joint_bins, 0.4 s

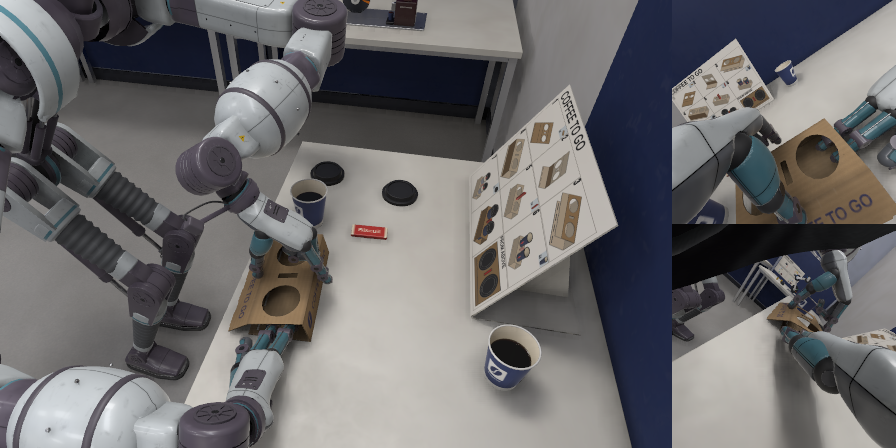R joints 43 55 -2 87 105 -91 -91, 617 -480 760, 14 22 -97, -3 98 22, 35, tips 72 128 92, 38 177 119, 6 190 126. L joints 116 -2 -98 103 45 -97 109, 602 -283 850, 6 0 -100, -100 -6 -6, 77, tips 21 8 153, 22 -123 155, 8 -55 93. Torso joints 370. Camera 792 -825 1521, -14 71 -69, 98 20 0

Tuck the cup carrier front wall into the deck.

128 128 128 128 128 128 128 43 128 128 128 128 128 128 128 129 126 128 128 128 128 128 128 128 155 128 128 128 128 128 128 128 128 128 128
